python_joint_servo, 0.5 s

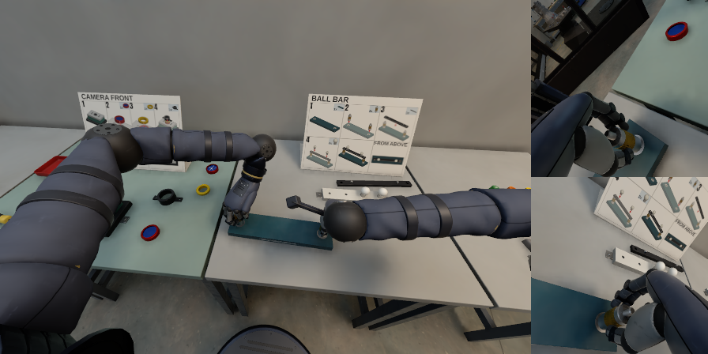R joints 86 37 -104 131 43 -96 116, 437 -120 68, 1 0 -100, 95 -31 1, 23, tips 14 27 124, 23 64 126, 6 65 126, -10 43 56, -22 42 51. L joints 90 24 -104 89 112 -106 -143, 439 140 68, 0 0 -100, 88 -47 0, 23, tips 15 -26 125, 24 -64 126, 6 -64 125, -10 -43 55, -22 -42 50. Torso joints 694. Camera 130 11 558, 70 10 -71, 14 -99 0
right.servo_j([1.508, 0.642, -1.823, 2.295, 0.744, -1.668, 2.019])
right.gripper.move(0.023)
right.move_thumb(0.014, 0.027, 0.124)
right.move_index(0.023, 0.064, 0.126)
right.move_middle(0.006, 0.065, 0.126)
right.move_ring(-0.010, 0.043, 0.056)
right.move_little(-0.022, 0.042, 0.051)
left.servo_j([1.567, 0.417, -1.816, 1.555, 1.954, -1.848, -2.491])
left.gripper.move(0.023)
left.move_thumb(0.015, -0.026, 0.125)
left.move_index(0.024, -0.064, 0.126)
left.move_middle(0.006, -0.064, 0.125)
left.move_ring(-0.010, -0.043, 0.055)
left.move_little(-0.022, -0.042, 0.050)
torso.move(0.694)

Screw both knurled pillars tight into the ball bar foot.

right.servo_j([1.605, 0.917, -1.934, 2.305, 0.737, -0.966, 1.168])
right.gripper.move(0.034)
right.move_thumb(0.015, 0.022, 0.124)
right.move_index(0.024, 0.070, 0.125)
right.move_middle(0.006, 0.071, 0.126)
right.move_ring(-0.010, 0.041, 0.064)
right.move_little(-0.021, 0.039, 0.056)
left.servo_j([1.524, 0.614, -1.758, 1.562, 2.153, -1.545, -1.897])
left.gripper.move(0.033)
left.move_thumb(0.015, -0.023, 0.125)
left.move_index(0.023, -0.070, 0.126)
left.move_middle(0.006, -0.071, 0.125)
left.move_ring(-0.010, -0.041, 0.060)
left.move_little(-0.021, -0.039, 0.057)
torso.move(0.695)
